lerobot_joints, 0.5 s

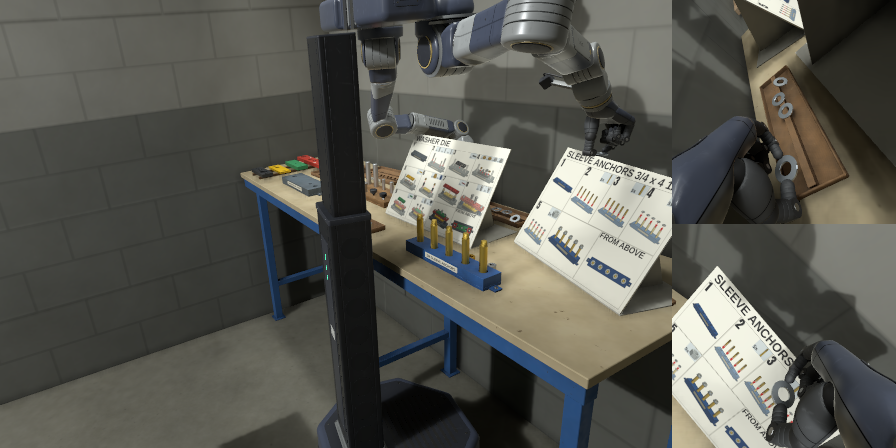R joints 87 97 -106 121 70 -38 29, 413 -290 306, 0 0 -100, 97 26 0, 16, tips 17 25 107, 17 68 108, 7 45 64, -10 42 57, -22 41 52. L joints 68 40 -78 58 79 -68 -93, 453 309 42, 3 3 -100, -31 95 2, 15, tips 17 -25 106, 17 -68 108, 6 -43 67, -10 -41 60, -21 -40 55. Torso joints 799. Base. Camera -392 -1180 595, 20 91 -35, 97 -24 -8
{"right_j1.pos": 86.7, "right_j2.pos": 97.5, "right_j3.pos": -106.0, "right_j4.pos": 121.0, "right_j5.pos": 70.4, "right_j6.pos": -38.2, "right_j7.pos": 29.1, "right_grip.pos": 17, "right_thumb_x.pos": 17.1, "right_thumb_y.pos": 25.1, "right_thumb_z.pos": 106.7, "right_index_x.pos": 17.1, "right_index_y.pos": 67.7, "right_index_z.pos": 108.1, "right_middle_x.pos": 6.6, "right_middle_y.pos": 44.9, "right_middle_z.pos": 64.2, "right_ring_x.pos": -10.3, "right_ring_y.pos": 42.5, "right_ring_z.pos": 57.4, "right_little_x.pos": -21.7, "right_little_y.pos": 41.2, "right_little_z.pos": 51.8, "left_j1.pos": 67.5, "left_j2.pos": 39.7, "left_j3.pos": -77.8, "left_j4.pos": 57.8, "left_j5.pos": 79.1, "left_j6.pos": -68.4, "left_j7.pos": -93.4, "left_grip.pos": 16, "left_thumb_x.pos": 16.9, "left_thumb_y.pos": -25.2, "left_thumb_z.pos": 106.4, "left_index_x.pos": 17.1, "left_index_y.pos": -67.7, "left_index_z.pos": 107.7, "left_middle_x.pos": 6.0, "left_middle_y.pos": -43.4, "left_middle_z.pos": 67.5, "left_ring_x.pos": -10.2, "left_ring_y.pos": -41.1, "left_ring_z.pos": 60.2, "left_little_x.pos": -21.1, "left_little_y.pos": -40.0, "left_little_z.pos": 54.6, "t1.pos": 798.8, "forward.pos": 0.0, "left.pos": 0.0, "turn_left.pos": 0.0}

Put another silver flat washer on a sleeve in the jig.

{"right_j1.pos": 86.9, "right_j2.pos": 97.6, "right_j3.pos": -106.0, "right_j4.pos": 121.1, "right_j5.pos": 70.6, "right_j6.pos": -38.1, "right_j7.pos": 28.9, "right_grip.pos": 2, "right_thumb_x.pos": 16.5, "right_thumb_y.pos": 27.0, "right_thumb_z.pos": 105.6, "right_index_x.pos": 18.0, "right_index_y.pos": 62.7, "right_index_z.pos": 105.9, "right_middle_x.pos": 6.6, "right_middle_y.pos": 45.0, "right_middle_z.pos": 64.2, "right_ring_x.pos": -10.6, "right_ring_y.pos": 41.9, "right_ring_z.pos": 57.2, "right_little_x.pos": -21.3, "right_little_y.pos": 41.2, "right_little_z.pos": 51.7, "left_j1.pos": 68.6, "left_j2.pos": 46.4, "left_j3.pos": -90.7, "left_j4.pos": 58.1, "left_j5.pos": 90.8, "left_j6.pos": -61.8, "left_j7.pos": -92.4, "left_grip.pos": 14, "left_thumb_x.pos": 16.8, "left_thumb_y.pos": -26.2, "left_thumb_z.pos": 105.5, "left_index_x.pos": 17.1, "left_index_y.pos": -64.8, "left_index_z.pos": 106.6, "left_middle_x.pos": 6.0, "left_middle_y.pos": -43.4, "left_middle_z.pos": 67.6, "left_ring_x.pos": -10.2, "left_ring_y.pos": -41.0, "left_ring_z.pos": 60.2, "left_little_x.pos": -20.7, "left_little_y.pos": -40.0, "left_little_z.pos": 54.8, "t1.pos": 798.3, "forward.pos": 0.0, "left.pos": 0.1, "turn_left.pos": 0.0}
